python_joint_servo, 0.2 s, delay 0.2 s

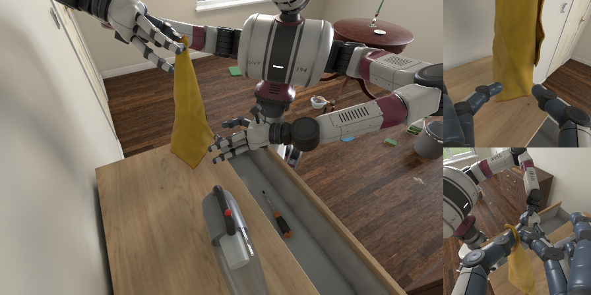R joints 118 50 98 69 -21 -99 30, 491 -214 617, -23 85 -47, 97 26 0, 0, tips 0 -7 145, 23 78 145, 0 7 149, -23 77 145. L joints 110 30 63 106 24 -22 -20, 482 -107 367, -4 -97 -26, -100 4 0, 40, tips 0 30 145, 23 -101 131, 0 -28 147, -23 -101 131. Torso joints 241. Camera 962 45 826, -65 -21 -73, -31 95 0
right.servo_j([2.053, 0.871, 1.705, 1.199, -0.370, -1.721, 0.529])
right.gripper.move(0.000)
right.move_thumb(0.000, -0.007, 0.145)
right.move_index(0.023, 0.078, 0.145)
right.move_middle(0.000, 0.007, 0.149)
right.move_ring(-0.023, 0.077, 0.145)
left.servo_j([1.928, 0.519, 1.095, 1.845, 0.411, -0.381, -0.344])
left.gripper.move(0.040)
left.move_thumb(0.000, 0.030, 0.145)
left.move_index(0.023, -0.101, 0.131)
left.move_middle(0.000, -0.028, 0.147)
left.move_ring(-0.023, -0.101, 0.131)
torso.move(0.241)

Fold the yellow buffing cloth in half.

right.move_thumb(0.000, 0.021, 0.127)
right.move_index(0.023, 0.079, 0.145)
right.move_middle(0.000, -0.038, 0.114)
right.move_ring(-0.023, 0.078, 0.145)
left.move_index(0.023, -0.103, 0.128)
left.move_ring(-0.023, -0.102, 0.130)
